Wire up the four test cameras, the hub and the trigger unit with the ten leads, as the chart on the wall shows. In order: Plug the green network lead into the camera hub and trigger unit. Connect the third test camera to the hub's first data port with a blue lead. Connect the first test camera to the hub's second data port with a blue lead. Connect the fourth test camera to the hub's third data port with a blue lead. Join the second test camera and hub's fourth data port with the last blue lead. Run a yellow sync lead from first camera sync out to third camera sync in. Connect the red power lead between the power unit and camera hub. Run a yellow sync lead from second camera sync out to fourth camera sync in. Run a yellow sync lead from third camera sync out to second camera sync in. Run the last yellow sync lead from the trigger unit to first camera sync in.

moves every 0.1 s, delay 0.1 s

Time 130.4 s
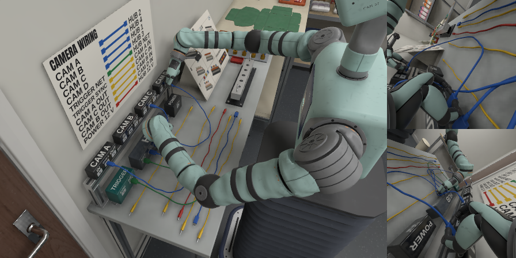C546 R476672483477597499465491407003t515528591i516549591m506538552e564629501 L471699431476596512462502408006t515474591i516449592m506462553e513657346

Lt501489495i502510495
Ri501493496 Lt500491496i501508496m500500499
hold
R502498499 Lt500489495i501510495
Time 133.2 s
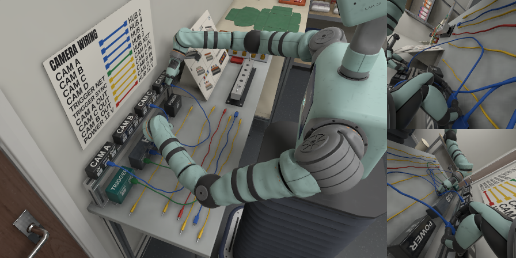C546 R475672483478598498465491407003t516528591i515549592m506538552e562629500 L472699431476596512462502408006t515474591i515449592m506462552e513657346

Rt501514492i503487491 Lt501490495i502510495
R501498499t501512493i502488492 Lt501488495i502511494
Rt500508496i501492495
Rt500506497i501494496 Lt500490496i501509495
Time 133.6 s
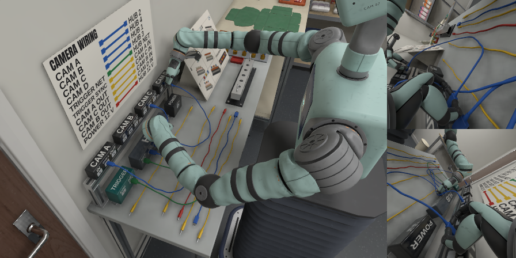C546 R476672483478598498464491407003t516528591i517549591m506538552e563629500 L471699431476596512462502408006t515474591i515449592m506462553e513657346

Lt501489495i502510495
Lt501487494i502512494
Lt501486493i503513492
Lt501487494i503512493
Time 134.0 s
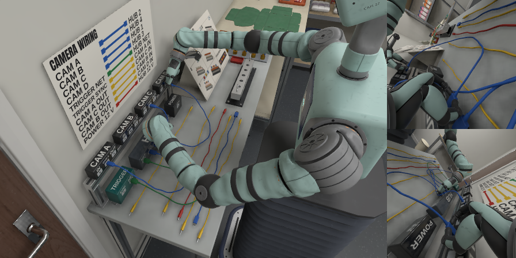C546 R476672483478598498464491407003t515528590i516549591m506538552e563629500 L472699431476596512462502408006t515474591i515449592m506462553e513657346

Lt501485493i503514492
R502499498
R504499498502500499500 Lt501485492
R503499499503500499500 Lt501484491i502515490
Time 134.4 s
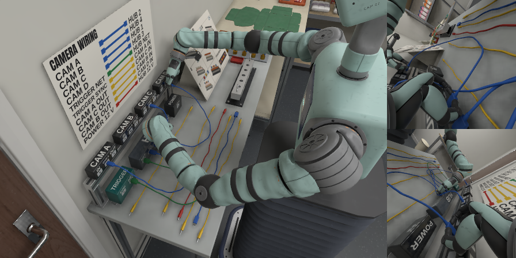C546 R476672483479598499464491407003t515528590i516549591m506538552e563629500 L471699431476596512462502408006t515474591i515449592m506462553e513657346

R500498500504500499500 Lt502483491i503516490
R498498500503500498500 Li503515490
R498499500 Lt501486493i502512493
R498498499 Lt501485492i502514492
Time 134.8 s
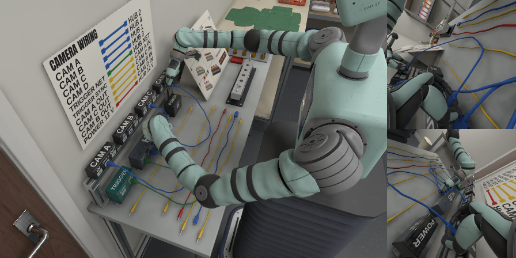C546 R476672484481598503464496407003t515528590i516549591m506538552e562628500 L472699431476596512462502408006t515474591i515449592m506462553e513657346

R498498499t500508497i501492496
Rt500510495i501491495
R499499500t500511494i502490494 Lt501483491i498514490
Rt500513493i502488493 Li498514491
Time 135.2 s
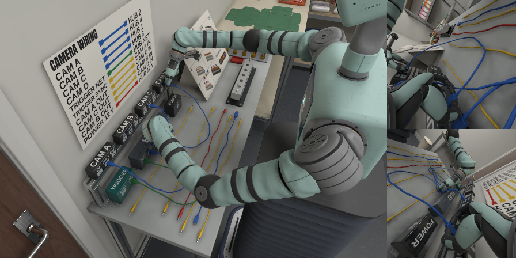C546 R475672484481598503464496407003t516528591i515549591m506538552e562628500 L471699431476596512462502408006t514474591i520450593m506462553e513657346

Rt500514493i502487492 Lt502487494i498512493
Rt500515492i499487491 Lt502485493i500514492
Rt501515492 Lt503484491i502515490
Lt503483491i502516490
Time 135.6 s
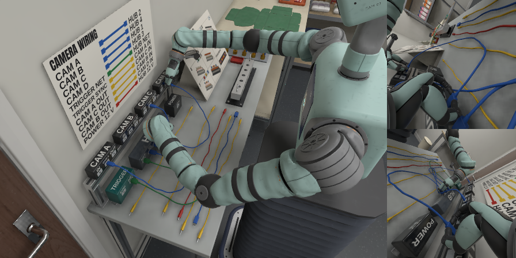C546 R475672484481598503464496407003t515528590i516549591m506538552e561628499 L472699431476596512462502408006t514474591i516449593m506462553e513657346

hold
hold
hold
hold
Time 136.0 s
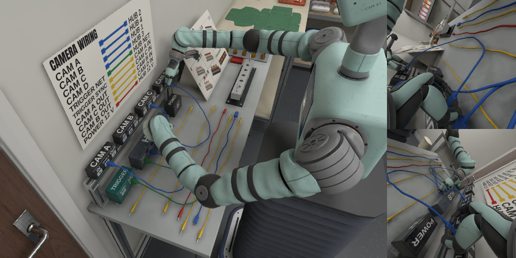C546 R475672484481598503464496407003t516528590i517549591m506538552e561628499 L472699431476596512462502408006t515474591i515449593m506462553e513657346

Rt501517490i502484489 L499499500500503500500t502480489i504518488
R500499499500499500500t501519489i502483488 L499499500500505500500t502479487i504520486
R499498499500495500500t502520488i503482487 L498499500500505500500t502478487i505520486
R497498500500491500500 L496500501500505500500
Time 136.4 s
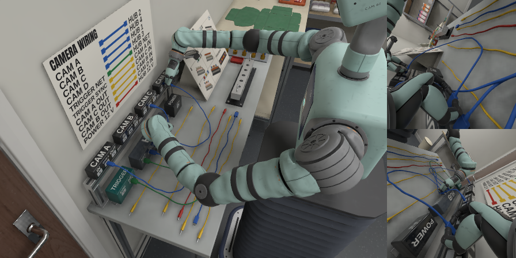C546 R475672484481598503466496406003t516528591i516549591m506538552e561628499 L471699431476596514457502410006t516474591i515449593m506462553e513656347

R496498501500491500500 L495500502
R494499502500493500500 L493500502
R492500503500496500500 L492500502
R491500503 L492500502
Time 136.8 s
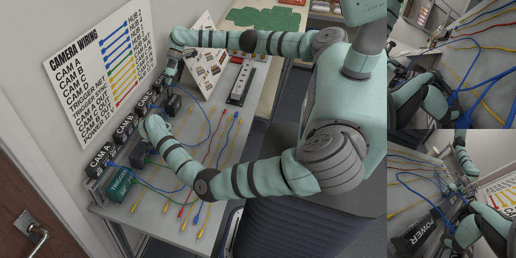C546 R474672484480598500477496403003t519528591i515549591m506538552e556626495 L470699431477596514454502411006t518474591i515449593m506462553e512654349

hold
R494500502 L493501502
R495500502
Rt497520487
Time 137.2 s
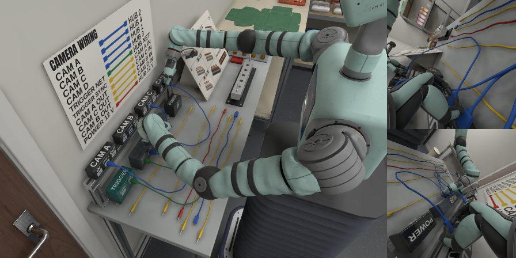C546 R473672484480598500478496403003t520528591i515549591m506538552e554625493 L469699432477596514454502411006t519474591i515449593m506462553e511653351

L496500501
hold
R497499501t498515491i503485491
R499499500500500500500t499506497i501494497
R501498499t500499500i500501500
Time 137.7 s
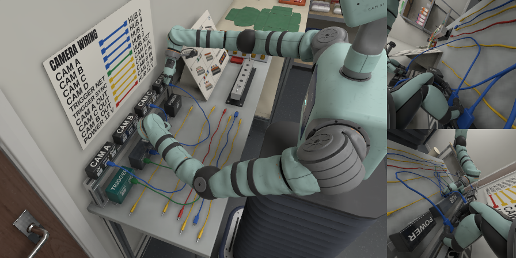C546 R473672484480598501478496403003t520528591i515549591m506538552e553625493 L469699432477596514454502411006t519474591i515449593m506462553e511653351

Rt500499500
R501499500t500498500i500502500
R504499499500503500500t500497500i500502500
R509499498500507500500
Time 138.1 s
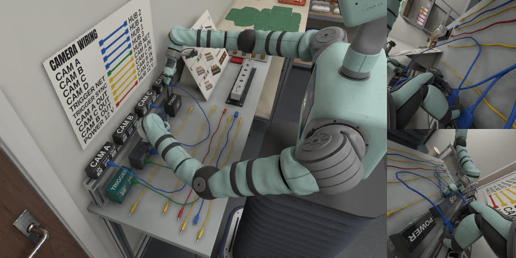C546 R473672484480598501477496403005t520527591i515550591m506538552e555626494 L469699432477596514454502411006t519474591i515449592m506462553e511653351

R511500497500508500500i500502500m500500501e521503518
R510500497500507500500t495504499i500497500m500498510
R506500497499504500500t495506499i500495500 L499500500500498500500
L500500500500495500500
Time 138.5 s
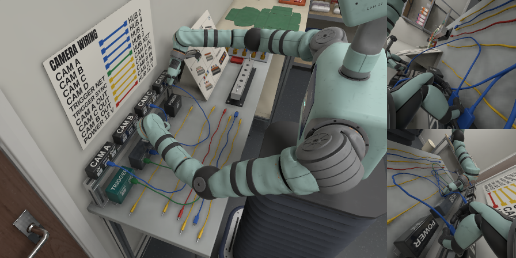C546 R477672483480598504467497406007t518525591i515552591m506537555e563627501 L469699432477596514454502411006t519474591i515449592m506462553e511653351

L502500499500494500500
R500499499t500502500 L503499499501495500500
Rt500500499i500498499
Rt501505497i502493496m500500498 L502499499500499499500
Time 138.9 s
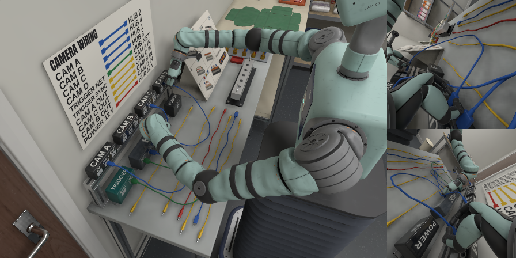C546 R478672483480598503466496406000t515530590i515548592m506536562e564628502 L469699432475596512461502408006t518474591i515449593m506462553e512655348

Rt501510494i502488493m500500497
Rt501509495i502490494
Rt500507497i500493497m500500497
Rt499503499i499496499
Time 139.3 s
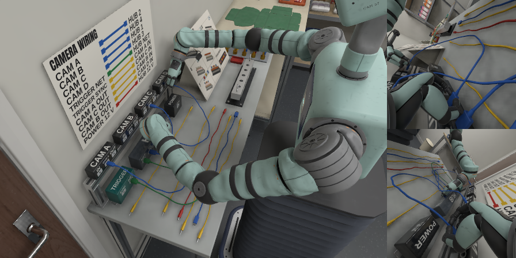C546 R478672483480598503466496406000t516531589i517545591m506536559e564628502 L469699432476596512462502408006t518474591i515449593m506462553e512655348

R500498499500499500500t500503499m500500497
R498498500500498500500t500502499
R496498500500498500500m500500498
R494498501500498500500i501497499m500501499
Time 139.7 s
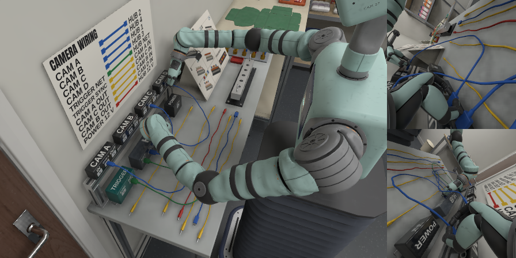C546 R478673483481598502468496405000t515531590i516545592m506536556e563628501 L469699432476596512462502408006t517474591i515449593m506462553e512655348

R494498502t499502500
R495498502i500498499m500500501
hold
Rt498501500m500500502
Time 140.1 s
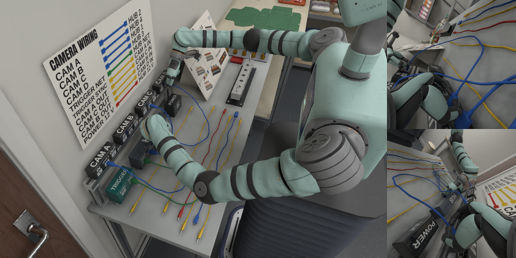C546 R477672483481598502470496405000t517531590i516545592m506537555e561627499 L470699431476596512462502408006t516473592i515449593m506462553e512655348

Rm500500502
Ri500498500m500500502
Rm500500502
R496498502
R498498501500502500500
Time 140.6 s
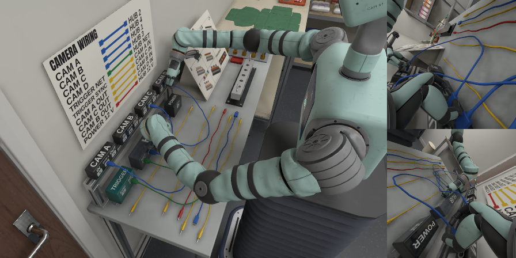C546 R477672483481598502470496405000t516531590i516545592m506537559e561627499 L470699431476596512462502408006t516473592i515449593m506462553e512655348

R499498500500503500500
R501499499500502500500t499500500i500499499m500500501 Lt502480487i504519486
R501499500500502500500 Lt502483490i504517489m500500499
Lt501481488i504518487
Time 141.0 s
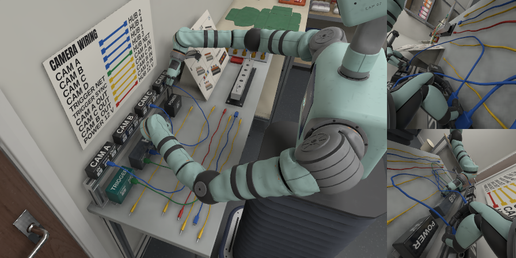C546 R477672483480598503467496406000t516530590i516545592m506537559e562627500 L470699432476596512462502408006t516473591i515449593m506462553e512655348

R501498499m500500501 Lt501479487i504520486
Rt499501500i500498500 Lt502478486i505520485
Lt501480488i504519487
Ri500499500 Lt501489495i502511495
R500498500t501500500i500500499 L500499498t500501500i500501500
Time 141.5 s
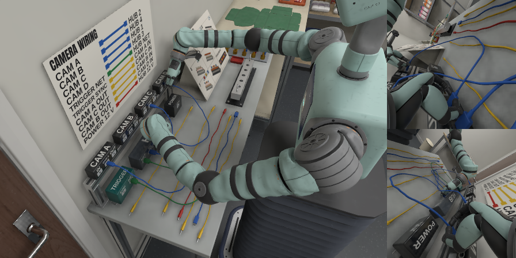C546 R477672483480598503466496406000t516530590i516546592m506537560e563627501 L470699432476596512462502408006t517474591i515449593m506462552e512655348

R500498501t500499500i500501500 Li500499500
Rt500498500i500502500 L500499498t500502500i500498500
R503497499t500497500i500503500 L503498497t500502500i500498500
R508496497t500496500i500503500 L508496496t500503500i500497499
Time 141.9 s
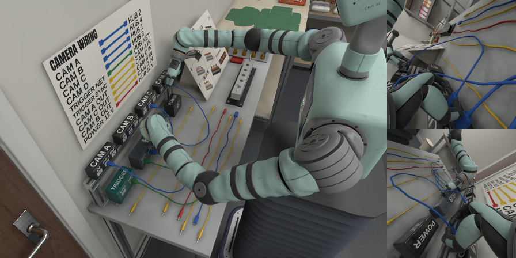C546 R477672483480598503466496406000t516529590i516547592m506537561e563627501 L470699431476596512462502408009t517475592i515447593m506462552e512655348

R514491494501500500500t500496500i500504500 L512489495500499501500t500504500i500496499
R519483492502500501500t499497500i499505500m500500501 L514477494499498501500t499502499i499497499m500501503
R524480491503504501500t499499500 L516467494499494501500t498500499m500502506
R527482490504510501500i499502499 L517462493499489501500m500501507
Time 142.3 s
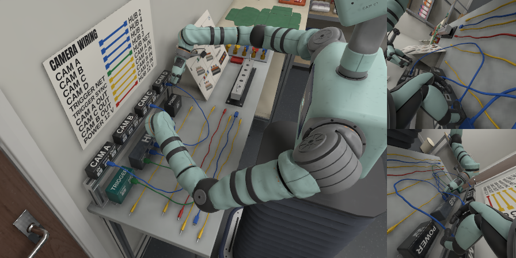C546 R482669481480598505466497406006t516525590i515552592m506537561e569626506 L474694430475596511464501407013t517478591i515444592m506462553e513657343

R527487489503514501500t500501500i500499499m500500501 L516464491499485501500i500501500m500501506
R525493489502516501500i500499500 L514470488499483501500m500500504
R522498490502517501500t500501500i500499500 L511477484499482501500m500500503e502504489
R521499491501517501500t500504498i501496498m500500499 L509482478500482501500e505507486
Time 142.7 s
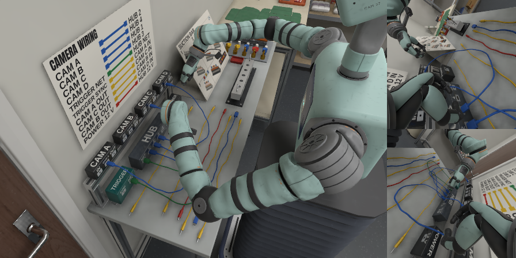C546 R494663477480597515445502417006t515526590i515553592m506537562e582622513 L481678425471596503488499401011t515478591i514444592m506464561e512657336

R521499491501517501500t499499500i500499500m499500500 L508487472500482501500
R521499491502517501500t500503499i501496499 L506490468499481501500
R521499490502517501500t500500501i500499501m500500501 L506491466499481501500
R521499490501517501500t500501500i500498500 L505492465499482501500
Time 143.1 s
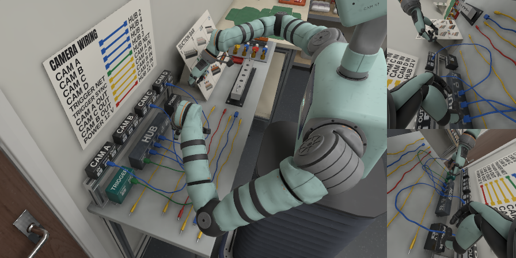C546 R504664474483596523425503434003t515528590i516550591m505536562e590619517 L484673412469595494516499401011t515478591i514444592m506464562e514660328

R521499491501517501500t500505498i500495498m500500498 L505493465499482500500
R521500492502518501500t499500500i500499500m500500501 L505493466499481500500
R520500492502518501500t500503499i500497499m500500499 L505492466499481501500e511507487
R520499491502517501500t500500502i500501502m500500501 L505492466499482501500
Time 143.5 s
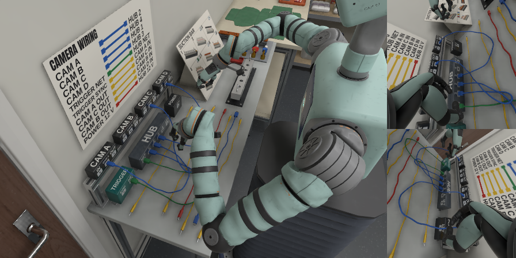C546 R513664471488595529410502457000t515530589i516547590m505536562e593618517 L486669397471595485543499410011t515478591i514444592m506464562e518662320

R520499491502517501500t500500501i500500501 L505493465499482501500
R520500492502518501500t501503499i501496499m500500499 L505493465498481501500
R518499493502516501500t500501500i500499500m500500501 L505493466498481501500
R515499494501513501500t500502499i500498499m500501500 L505493466499481501500
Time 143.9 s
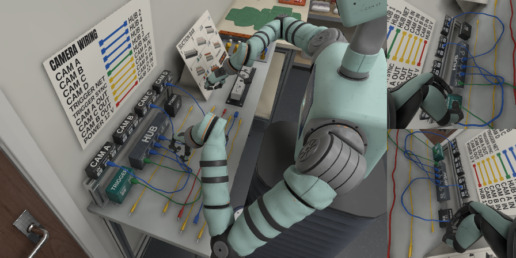C546 R521664467494594534402500482000t515532590i516545591m505536561e592621517 L488666382475594477567500425011t515478591i514444592m506464562e523665314

R510499495501509501500t499500501i499502501m500500501 L504494471499484501500
R505499497501504500500 L503495479498489501500
Rt500500501 L502497487498493500500
hold
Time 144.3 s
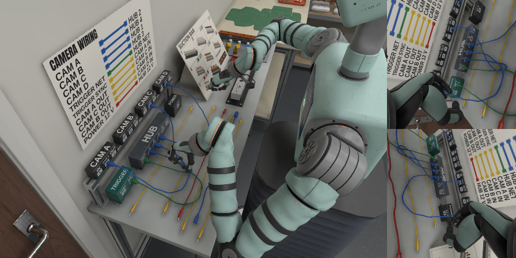C546 R525664466497593536400499492000t514532590i516547592m505536562e589623516 L490664370478593472581501441011t515478591i514444592m506464562e528668312

hold
hold
hold
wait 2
R502499500
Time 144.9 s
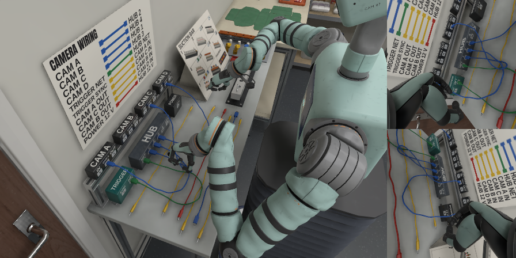C546 R525664466497593536400500492000t515532590i515547592m505536562e589623516 L490664370479593471582500442011t515478591i514444592m506464562e529668313

hold
hold
hold
B496501498
B484502491
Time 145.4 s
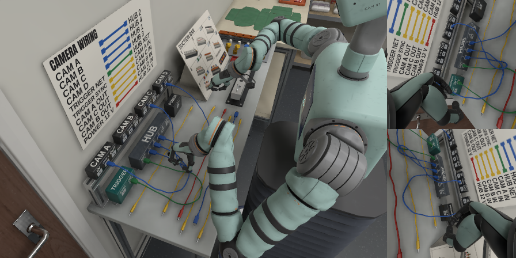C546 R525664466497593536400500492000t515532590i515547592m505536562e589623516 L490664370479593470581500442011t515478591i514444592m506464562e529668313

R503498498500500500500 B469504483
B459506478
B458506477
B466505481
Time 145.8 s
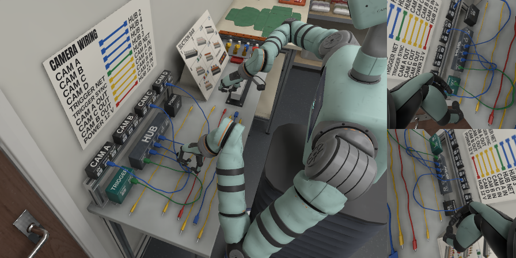C546 R539665464499594535400500496000t515532590i515547592m505536562e606622510 L499664370478593471579500438011t515478591i514444592m506464562e537669310

B481503490
hold
hold
hold
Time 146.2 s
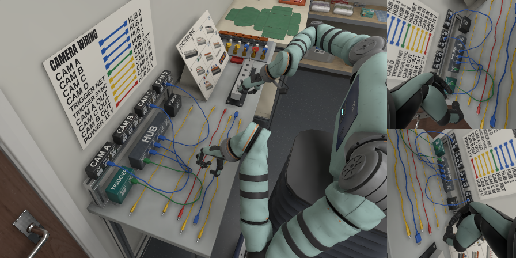C546 R552663460499593536400499500000t515532591i515547592m505536562e619623505 L509663367476593473577501436011t515478591i514444592m506464562e542668308

hold
L508496496
hold
hold
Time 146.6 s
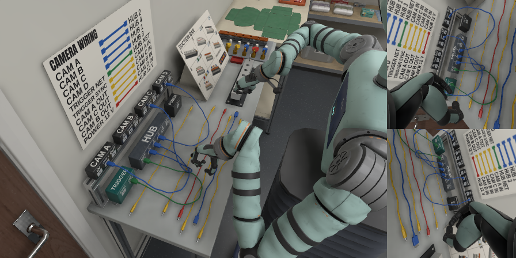C546 R550664461500593536400500500000t515532591i515547592m505536562e619623505 L507664368477593472577500436011t515478591i514444592m506464562e542669308

hold
hold
R499499501500499500500 L499499500
R500501503499496499500 L499501496500499500500
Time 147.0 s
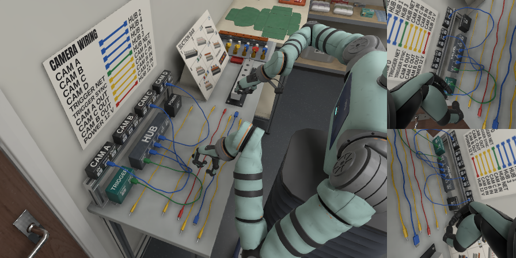C546 R550664461500593536400500500000t515532591i515547592m505536562e619623505 L507664368477593472577500436011t515478591i514444592m506464562e542668308

R500504505498492498500 L497505492500497500500
R502507506497487498500 L497512484500495500500
R505509507495484498500 L497518477500493500500
R504510508495483497500 L495524470500490500500
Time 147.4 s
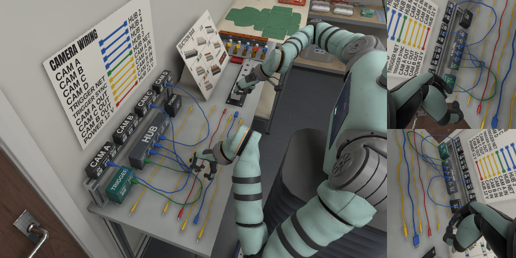C546 R550667463498594533401503488000t515532591i515547592m505536562e624621506 L506668364478593471579499439011t515478591i514444592m506464562e543668303

R502511508495483497500 L492528466500489501500
R502511508495483497500 L491529465500489501500
R502511508496483497500 L491529467500489500500
R501511507496483497500 L493528472500489500500
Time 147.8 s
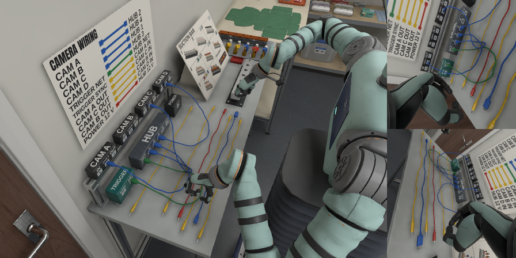C546 R551672467496597525408505462000t515532591i515547592m505536562e633617508 L502680350483593468588500452011t515478591i514444592m506464562e551665287

R501512507495483497500 L495525478501491500500e511494484
R501512507495483497500 L497518487501494500500e506496490
R501511507496483497500 L499510494500497500500
R501512507496483497500 L500504497
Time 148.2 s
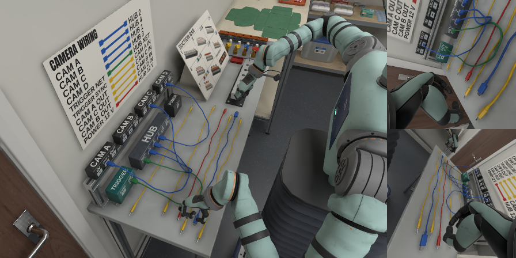C546 R551678470495598517421506439000t515532591i515547592m505536562e635615508 L500691341488593467594500465011t515478591i514444592m506464562e556663280

R501512506495483497500 L501500499
R501512505496483497500 L501499499500499501500
R501513505496483497500
R501513504496483497500 L501499500500500500500
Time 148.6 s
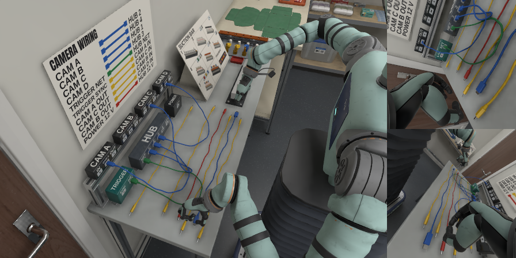C546 R551684473496600509439504421000t515532591i515547592m505536562e632618507 L499693340488593466594500466011t515478591i514444592m506464562e556663280

R501512504496483497500
R501510504496486497500
R501507503497489498500
R501503501 L501498499
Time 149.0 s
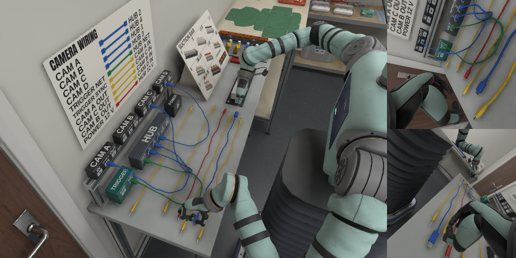C546 R552689474499600502458501409000t515532591i515547592m505536562e627624506 L499693340488593466594500466011t515478591i514444592m506464562e556663280

hold
hold
hold
hold
